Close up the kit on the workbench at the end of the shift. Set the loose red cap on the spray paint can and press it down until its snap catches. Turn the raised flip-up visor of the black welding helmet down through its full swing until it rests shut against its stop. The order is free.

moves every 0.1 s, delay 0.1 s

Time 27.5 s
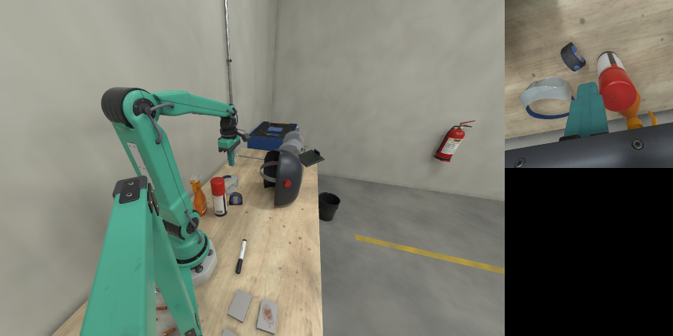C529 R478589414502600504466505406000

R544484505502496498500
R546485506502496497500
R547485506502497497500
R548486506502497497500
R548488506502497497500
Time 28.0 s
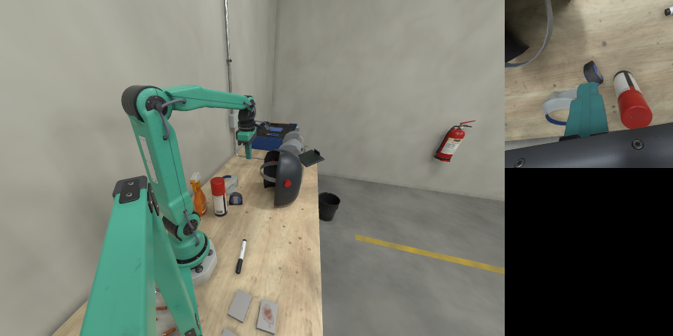C529 R497582417505600507472508404000

R548491507502496497500
R548494509501496497500
R548496510501496497500
R547498511501497497500
R547499511502497497500
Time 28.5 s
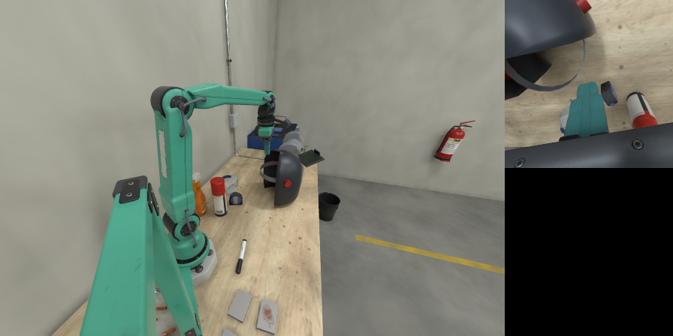C529 R518579421509599509478511403000

R548500512501497497500
R548501513501496497500
R548501513501496496500
R547501514501496496500
R546501515501497496500
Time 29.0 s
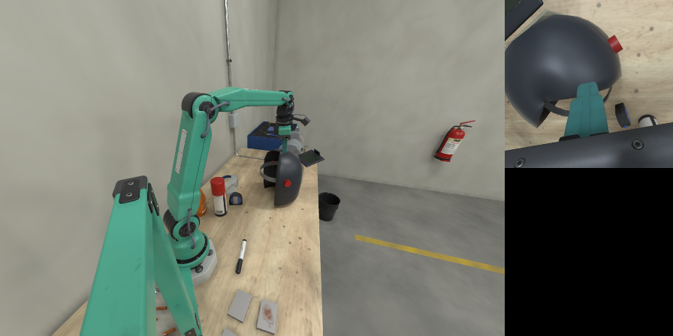C529 R538579426512599511483513402000

R546502516501497497500
R545504517501497497500
R544506518501497497500
R544509519501496496500
R544513519501496496500
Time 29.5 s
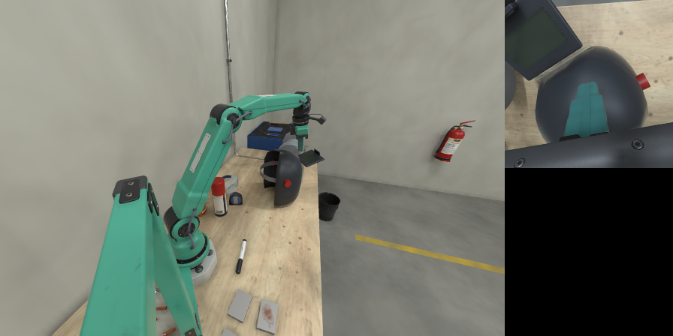C529 R558580433516598513489514402000

R541518519501496496500
R537522518501497497500
R529524515501497497500
R522525511501498497500
R514522507501498498500
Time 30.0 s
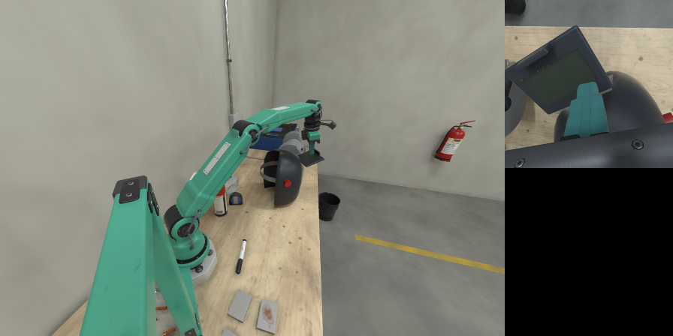C529 R573589441519597515495516401000

R509519505
R505512503500499499500
hold
hold
hold
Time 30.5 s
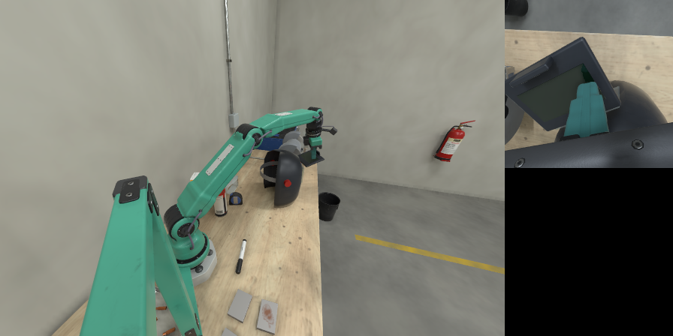C529 R576595443521597515497516401000

hold
R501501500
R501503500
R502505500
R502507500
R502507500
R502507500
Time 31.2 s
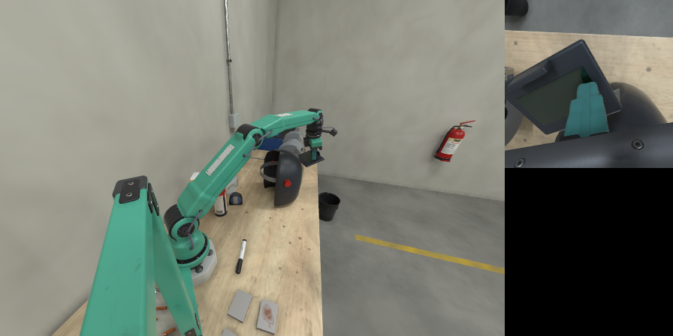C529 R577596443521597516497517401000

R503506501
R504506501
R505506501
R505506501
R505505501499500501500
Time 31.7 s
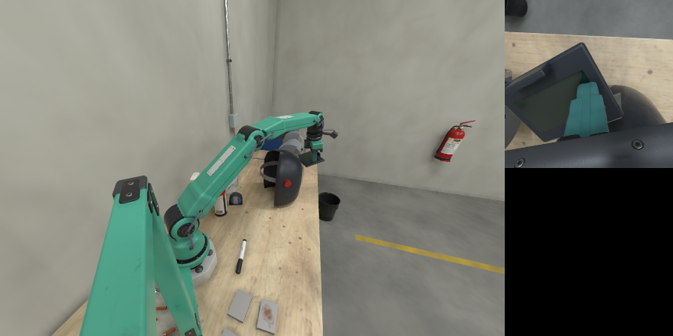C529 R579599443521597515497516401000

R505505501
R504506500
R504506500499500501500
R504505501
R503506501
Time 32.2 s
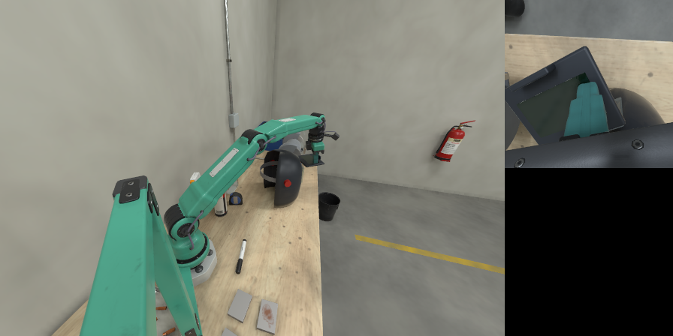C529 R580601443519597514496515401000

R502506501499500501500
R502506500
R501506500
R500506500
R500506500499500501500
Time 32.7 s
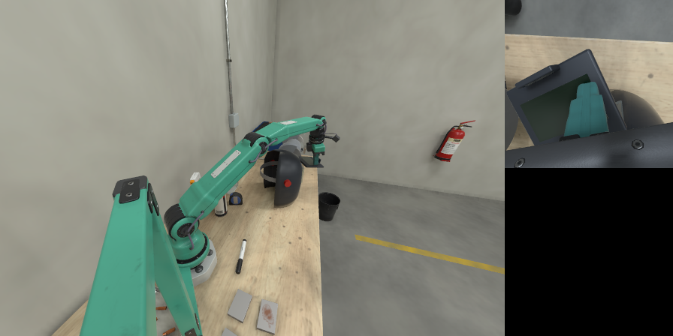C529 R581604443518597513496514401000

R499506500
R499507500
R498506500499500501500
R498506500
R497506500
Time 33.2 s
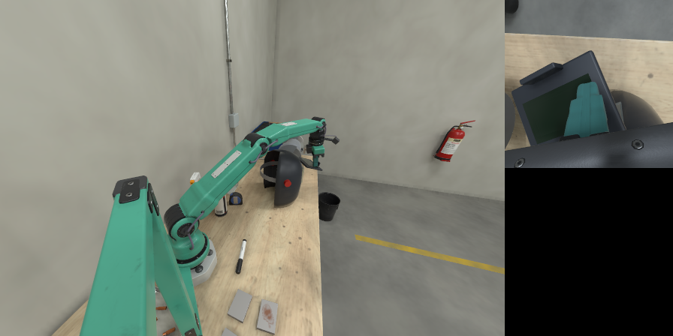C529 R581606443517598512496513401000

R497506500499500501500
R497505500
R497505499499500502500
R496505499499500502500
R496505499499500502500
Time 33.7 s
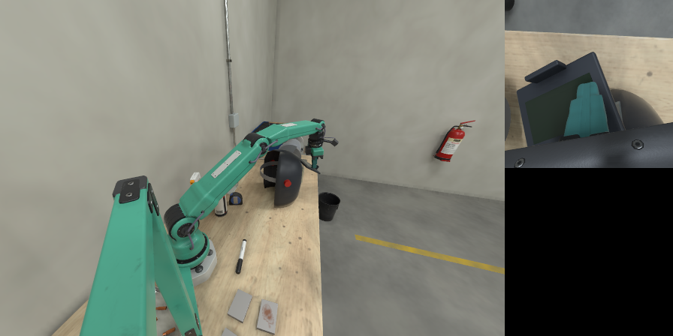C529 R580609443515598511496512401000

R496505499498500502500
R496505499498500502500
R496505499498500502500
R496504500498500502500
R496504499498500502500
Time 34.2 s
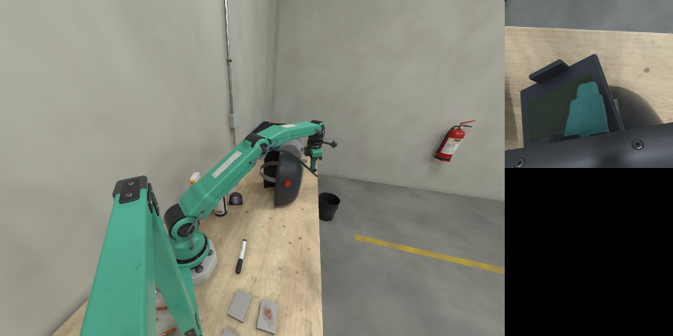C529 R578611443512599509496510401000

R496504499498500502500
R496504499498500502500
R496504499498500502500
R495503499498500502500
R495502499499501502500
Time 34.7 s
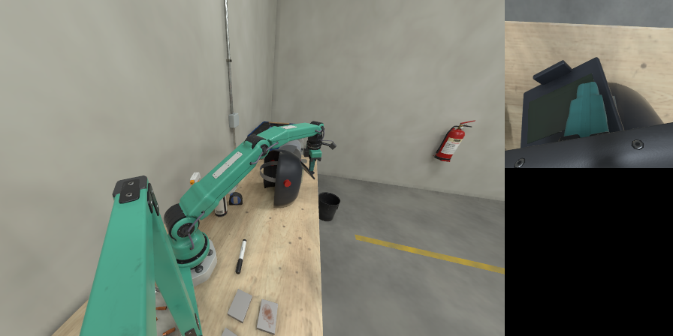C529 R576612442509599507496507400000

hold
R499500500499500501500
hold
hold
R500500500500500500500
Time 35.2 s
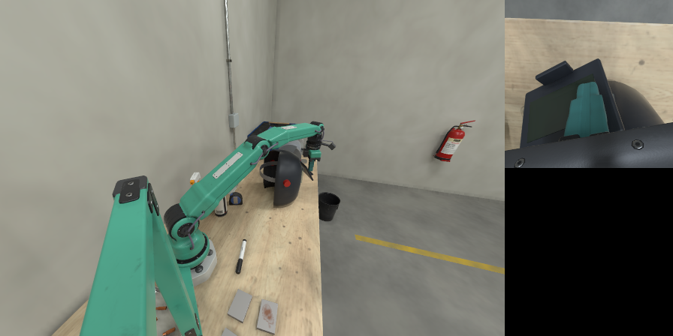C529 R575613442507600505495506400000

hold
R499501500
R499503501
R498504502499500501500
R498505503
R498505504499500501500
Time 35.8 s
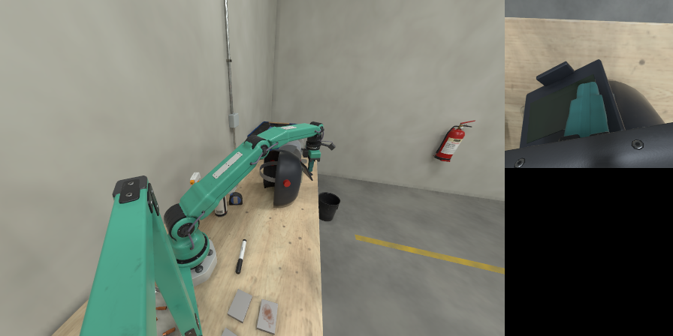C529 R575613442507600505495506400000

R498505504499500501500
R497504503499500501500
R497503503499500502500
R496503502
R496503501499500502500
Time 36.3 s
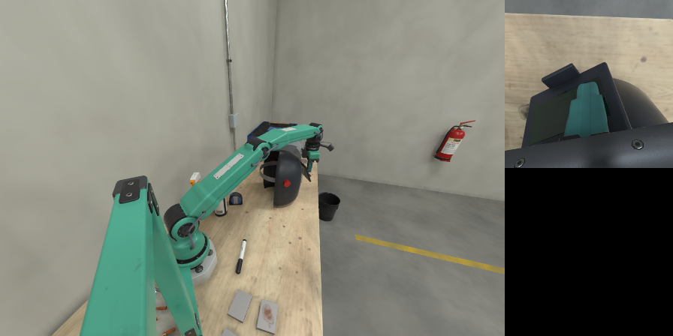C529 R574615444505600504495504400000

R497503500499500502500
R497503500498500502500
R497503500498500502500
R496502500498500502500
R497502500
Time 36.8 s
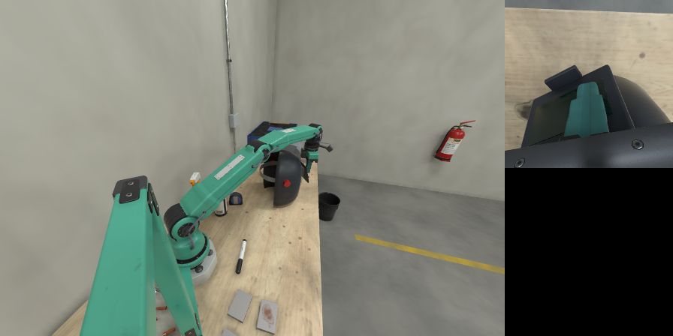C529 R573616444502600502495502400000

R496502499499500502500
R496502499498500502500
R496502499498500502500
R497502499498500502500
R497501499
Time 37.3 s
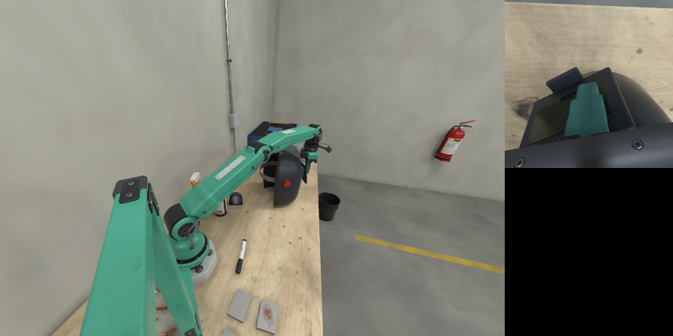C529 R571617444499600500495500400000

R497501499499500502500
R496501499498500502500
hold
hold
hold
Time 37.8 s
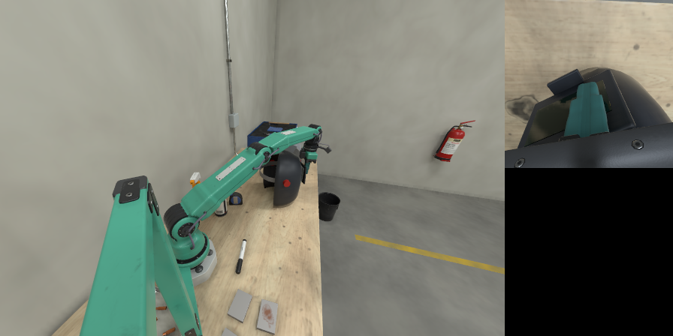C529 R570617443497600497495497400000

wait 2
R499501500
R498501500499500501500
hold
R498501500
hold
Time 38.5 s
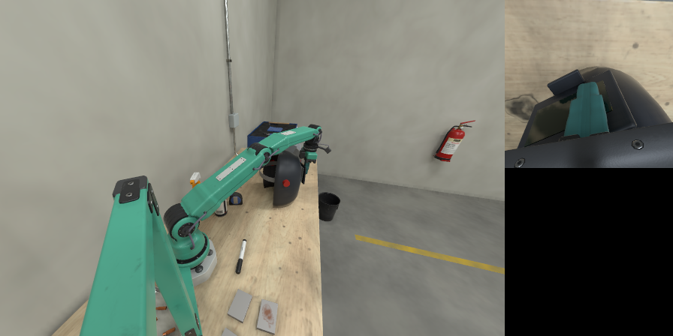C529 R569618443496600497495496400000

R498500500499500501500
R498500499
R497500499
hold
R498500500
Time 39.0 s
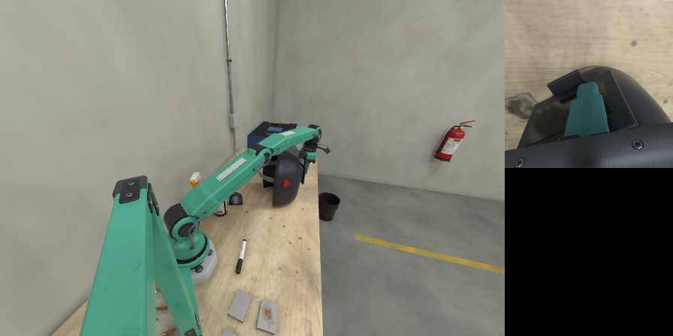C529 R568618443495600496495495400000

R498500500499500501500
hold
hold
hold
hold
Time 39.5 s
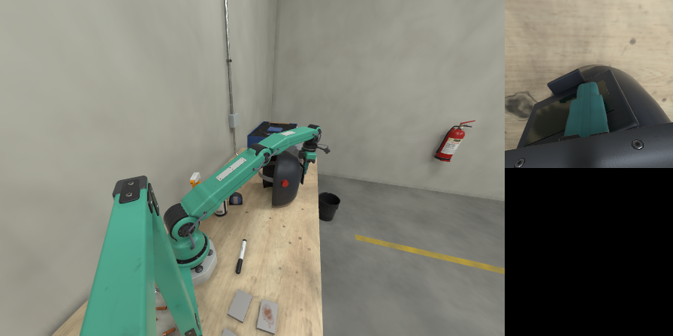C529 R568618443494600495495495400000

R500501500
R499501500
R499502500
R498502499
R499502499
R499502500
R499502500
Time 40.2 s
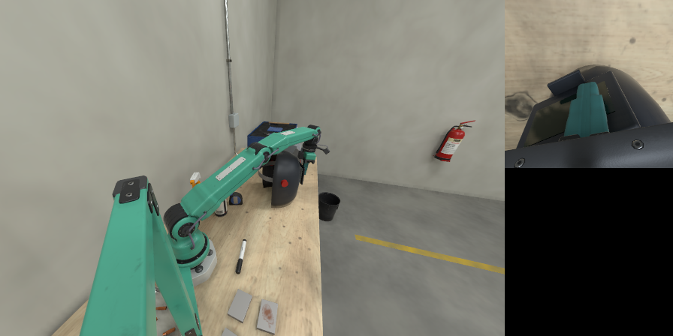C529 R567618443494600495495495400000

R499502500
R499502499
R499502499
hold
R500501500
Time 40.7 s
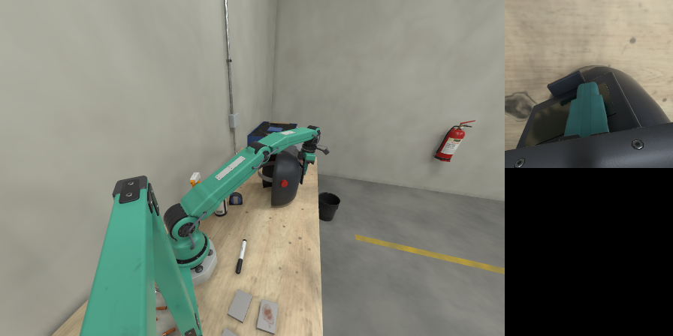C529 R567619443494600495495495400000

hold
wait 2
R505500501500501500500
R509499501500502500500
R513497499502503497500
R514493497504503494500
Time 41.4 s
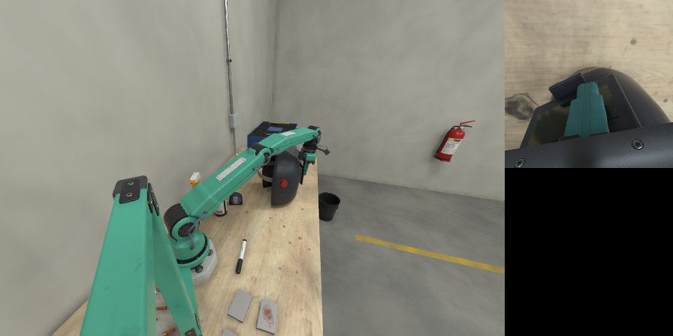C529 R568619443493600495494494400000

R515483495506504492500
R515474493507504490500
R514467491507505490500
R511465489506505492500
R507465488505505494500
